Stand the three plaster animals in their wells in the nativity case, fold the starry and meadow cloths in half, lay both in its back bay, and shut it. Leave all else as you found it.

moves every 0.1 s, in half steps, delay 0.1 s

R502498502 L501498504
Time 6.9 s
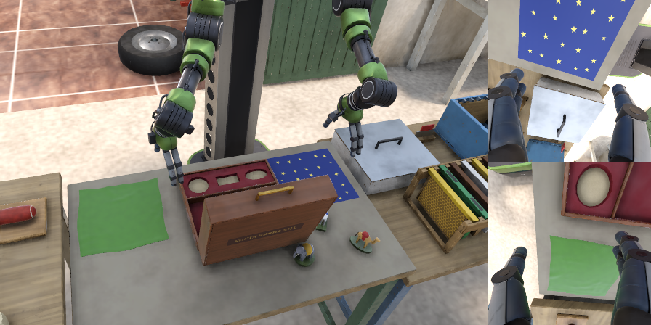C546 R462719459500600500551500414126t500425646i512574647m488574647e485647528 L598711491500600500449500586126t500575645i512426647m488426647e596626558

R502496500496502499500 L500496502498502500500
R505492495492504499500 L501492496496508497500
R508486489486508496500 L500488490494514497500
R513480482483514493500 L500484484491522495500
R518474476477518492500 L501482478489526494500
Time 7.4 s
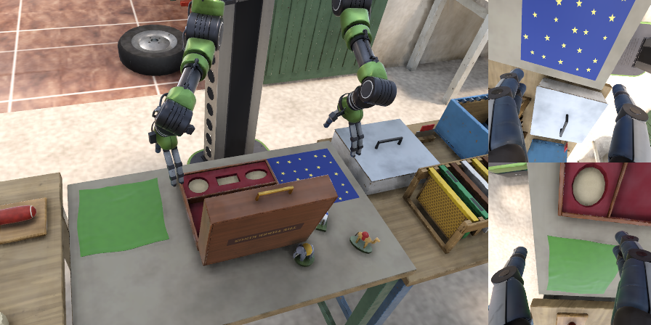C546 R463718458501600496549496413126t500425646i512574647m488574647e485647529 L598710490501600499452502588126t500575645i512426647m488426647e596626557

R521470471473520492500 L502480476487532492500
R523468471471520492500 L502478474485534492500
R524468475469522491500 L502478474485534490500
R527468482469522489500 L502478474485534490500
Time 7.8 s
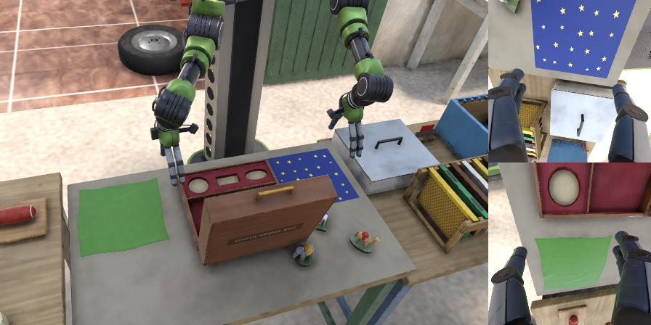C546 R466714452504598481539481410126t500425646i512574647m488574647e486649532 L598707485504600491469510594126t500575645i512426647m488426647e593626557

R526468486469522489500 L502478474485534490500
R526468490471522490500 L500478474487534490500
R525470494474522488500 L502478474488534488500
R527472496478522485500 L502478472490534486500
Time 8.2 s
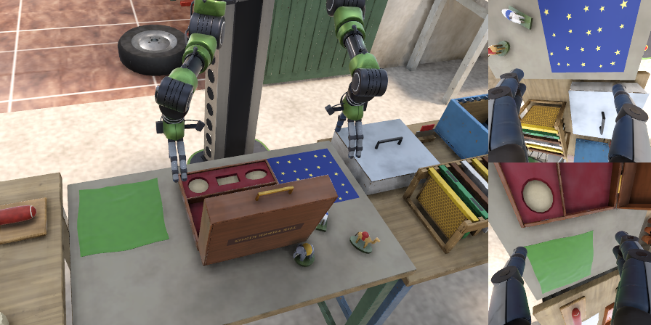C546 R471708448506593463525463411126t500425646i512574647m488574647e487651539 L598703480507598481490519598126t500575645i512426647m488426647e591627558

R525470496480524483500 L504480472490534484500
R525470496482524483500 L502480474492534485500
R527468498482524483500 L500482476492534485500
R528470500483524481500 L499482478492534483500
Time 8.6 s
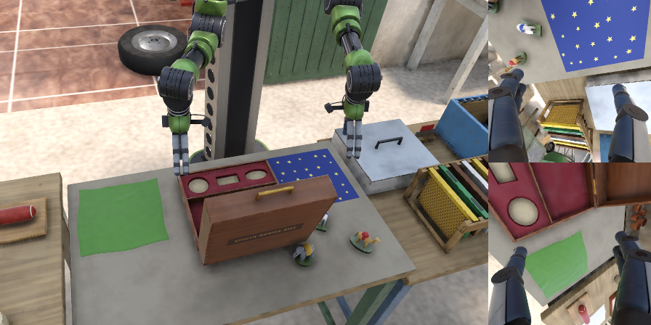C546 R475703447508587451508450414126t500425646i512574647m488574647e487653544 L599700474510596474512525596126t500575645i512426647m488426647e589626557

R530470501483524481500 L499482478492534483500
R530472502485524481500 L499482478492534483500
R532472503484524483500 L501482478492534483500
R531472507485522481500 L501482478492534483500
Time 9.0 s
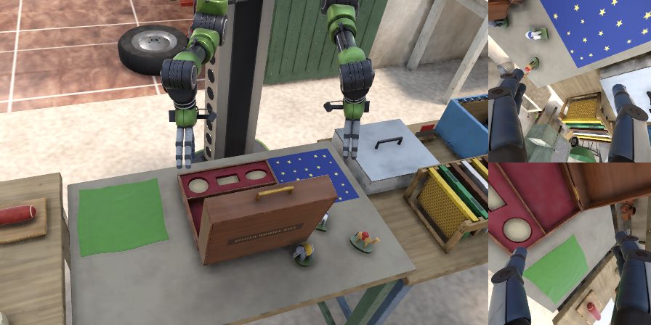C546 R480698446509580441490442419126t500425646i512574647m488574647e488654549 L599697469514594468534526590126t500575645i512426647m488426647e586627557

R531472507483522481500 L501482478492534483500
R531472509483524481500 L501482478492534483500
R531472509482524483500 L501484478492534483500
R531474509484522483500 L501484480492534485500
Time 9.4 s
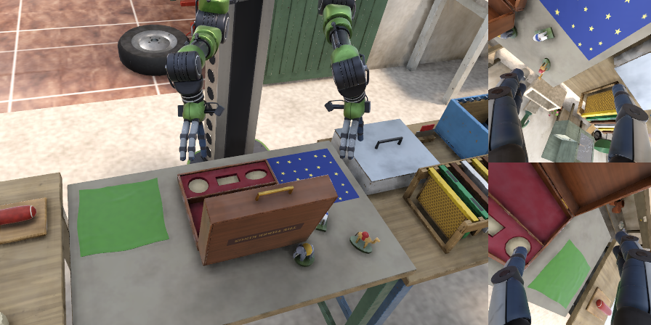C546 R486694447508574433473437428126t500425646i512574647m488574647e490656556 L599694465516591461554525580126t500575645i512426647m488426647e584628559

R529476508484520483500 L500486484494530485500
R525480508486518486500 L502488488494526487500
R521484509489514490500 L501490490496520489500
R515488506493510493500 L501492494497514493500
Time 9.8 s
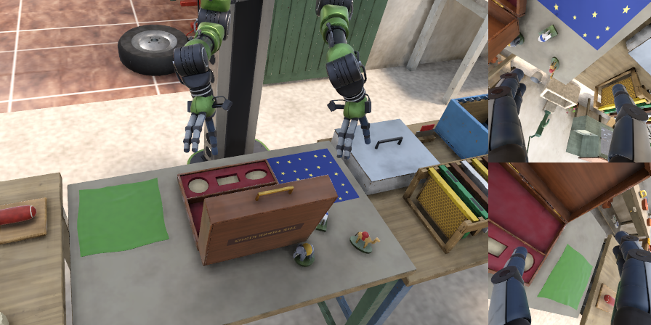C546 R490690448505567426458434438126t500425646i512574647m488574647e491656563 L599692461516588455570522568126t500575645i512426647m488426647e583630561

L500496498498506498500
hold
hold
hold
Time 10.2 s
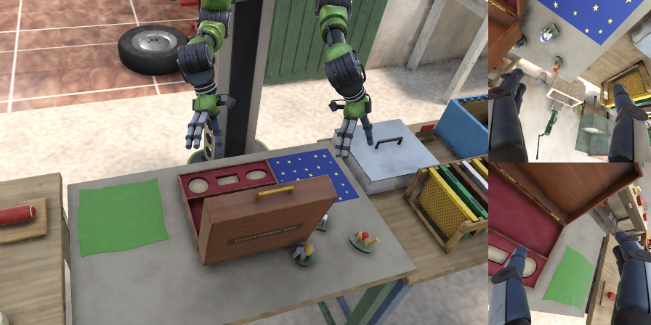C546 R492689448504564424453434442126t500425646i512574647m488574647e491657565 L599691460515587453575521563126t500575645i512426647m488426647e583630561

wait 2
R501498504 L501496506
R501496506 L503496507
L503496507
hold
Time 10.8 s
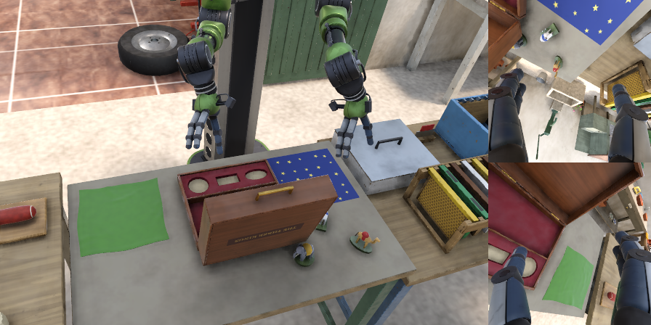C546 R492689448504564424453434442126t500425646i512574647m488574647e492657565 L599691460515587453575521563126t500575645i512426647m488426647e583631562

hold
L499498504
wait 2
L503498505
L507498507 B500498499
L511498510 B500497498
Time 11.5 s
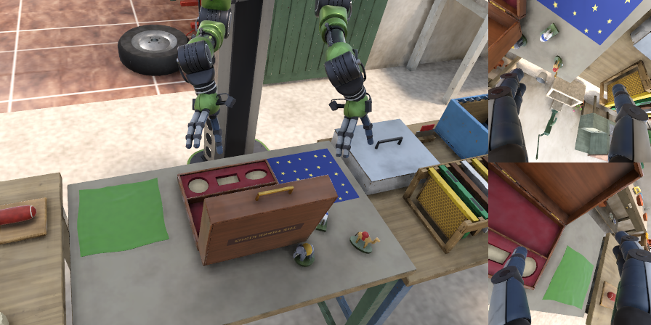C546 R492688448504564424453434442126t500425646i512574647m488574647e492657565 L599691460515587453575521563126t500575645i512426647m488426647e583631562

L511498510 B500496498
L515498510 B500495498
L520498513498498500500 B501494497
L524498516 B501493496
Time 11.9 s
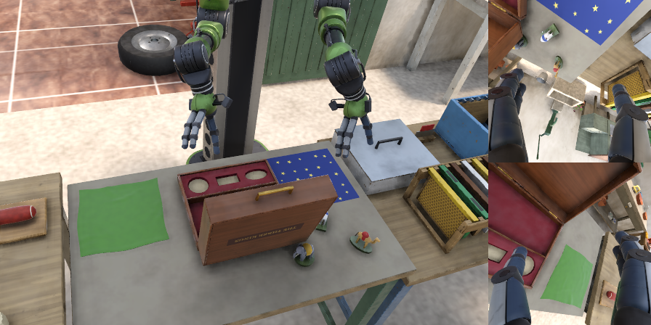C546 R489688448503564423452434442126t500425646i512574647m488574647e490657565 L599691460515587453575521563126t500575645i512426647m488426647e582632562

L528498518500498500500 B501492496
L529498521500498500500 B500491495
L533498523500496500500 B500491495
L535500525 B500490494
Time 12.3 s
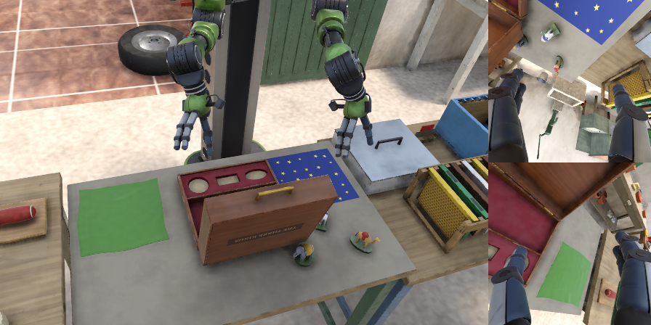C546 R484688446502564423452434443126t500425646i512574647m488574647e486657563 L598691460515587452575521562126t500575645i512426647m488426647e580635562

L539498526500496500500 B501488494
L543498527 B501487493
L544500529500496500500 B501487493
L546498529 B501486493
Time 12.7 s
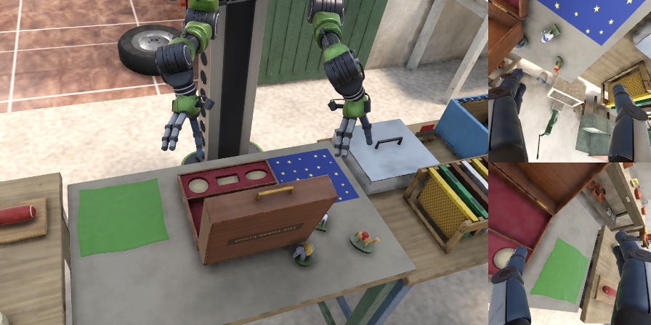C546 R477688444501564423451434444126t500425646i512574647m488574647e481657561 L598691460515587452575521563126t500575645i512426647m488426647e578637562

L550498532500496500500 B501485492
L552498534500496500500 B501485492
L553498534500494500500 B501485492
L555498537 B501484491
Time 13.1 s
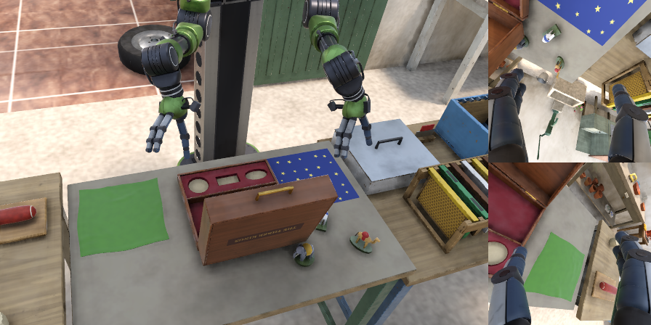C546 R468688442499564423449434445126t500425646i512574647m488574647e475657559 L598691459515587453575521563126t500575645i512426647m488426647e575641562

L557498535500496500500 B500484491
L557500537500496498500 B500483491
L557498537500494498500 B501483491
L557500539 B501483491
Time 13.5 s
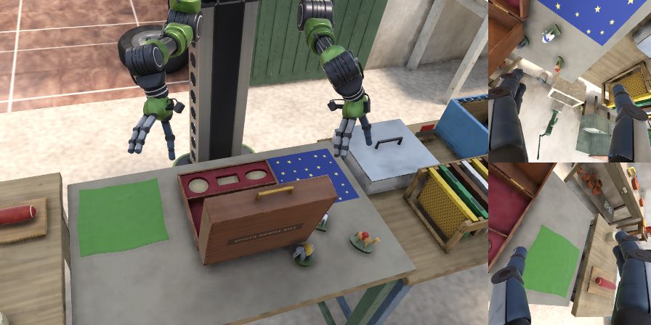C546 R457688440497564423448434446126t500425646i512574647m488574647e468657557 L597691459515587453575521562126t500575645i512426647m488426647e571644561

L559500535500494500500 B501483491
L561500538 B501482491
L559498537498494500500 B501482491
L559498539 B501483491
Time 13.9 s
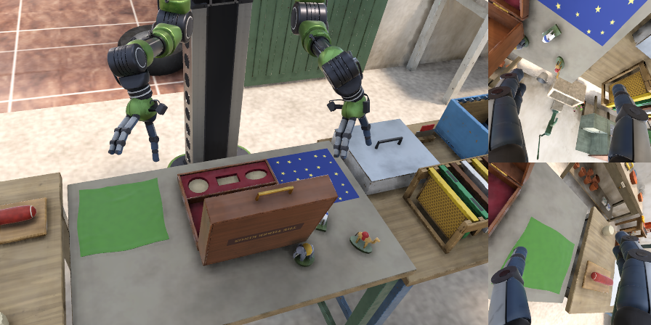C546 R446688438495564424446434448126t500425646i512574647m488574647e460657554 L597691459515587453575521563126t500575645i512426647m488426647e566646561

L557498537500496500500 B501483490
L557498537500496500500 B501483491
L557500537500494500500 B501484491
L555498535 B501484491
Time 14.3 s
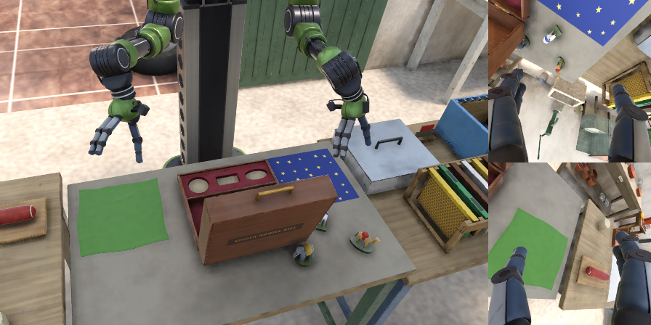C546 R435688436493564424445434449126t500425646i512574647m488574647e452657552 L597691459515587452575522563126t500575645i512426647m488426647e562648560

L555498535500496500500 B501484491
L552500534500496500500 B501485492
L550500532500496500500 B501486493
L548498530500496498500 B501486493
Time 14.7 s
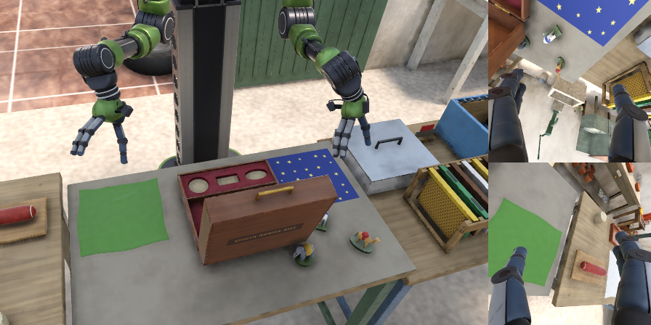C546 R425688435491564424444434451126t500425646i512574647m488574647e445657550 L597691459515587452575522562126t500575645i512426647m488426647e557649559

L546498529500496498500 B501487493
L542498529500496500500 B501488493
L540500528500496500500 B500488494
L539500526500496500500 B500489494
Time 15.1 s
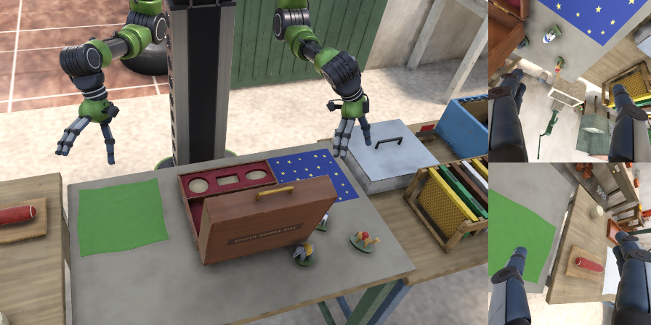C546 R417688434489564424443434452126t500425646i512574647m488574647e439657549 L597691459515587453575521563126t500575645i512426647m488426647e553650558

L535498523 B501490495
L531498521 B501491495
L530500519500498500500 B500492496
L526500516 B500493496
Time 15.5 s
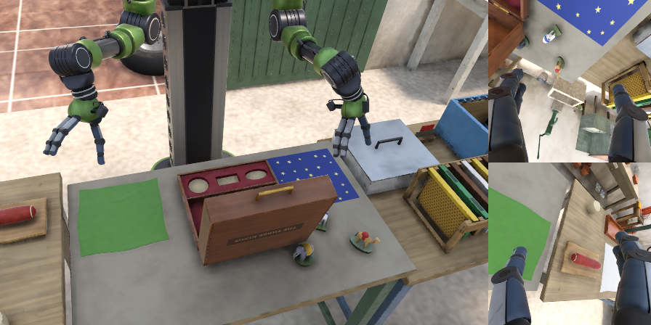C546 R411688433488564424442434453126t500425646i512574647m488574647e434657548 L597691459515587453575521563126t500575645i512426647m488426647e550651557

L522498515500498500500 B501494497
L518498513 B501495497
L515500510500498500500 B500496498
L511500508 B500497498
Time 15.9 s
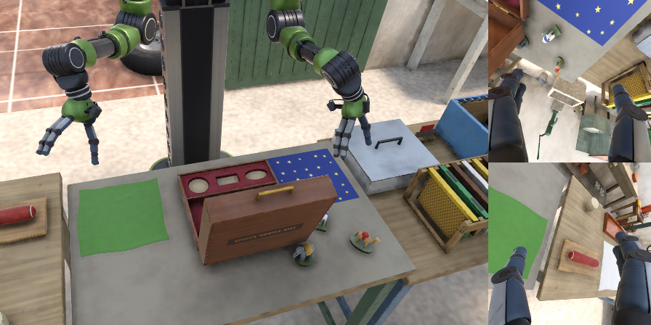C546 R407688433487564424441434453126t500425646i512574647m488574647e431657547 L597691459515587453575521563126t500575645i512426647m488426647e548651556

L507498507
L511498510
L514498512
L512500512 B502499500
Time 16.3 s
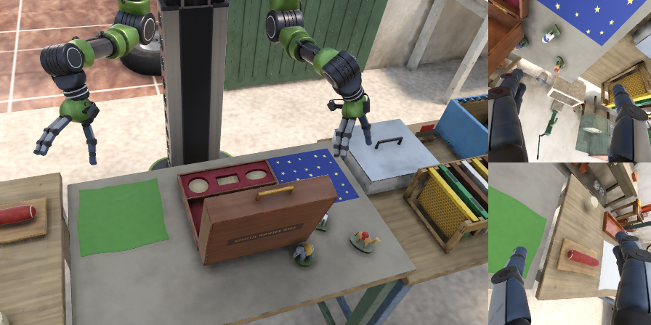C546 R406688433487564424441434453126t500425646i512574647m488574647e430657547 L598691460515587453575521563126t500575645i512426647m488426647e548651556

L506498513 B503499500
L500498512 B504499500
L498498514 B505499500
L499500518 B507498500
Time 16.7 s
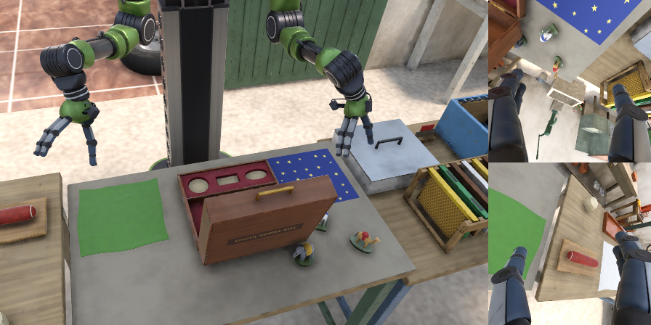C546 R406688431487564424441434453126t500425646i512574647m488574647e430657546 L599691460515587453575521563126t500575645i512426647m488426647e548651556

L499500520 B508498500
L498500524 B509498500
L498498526 B510497500
L498498530 B511497500
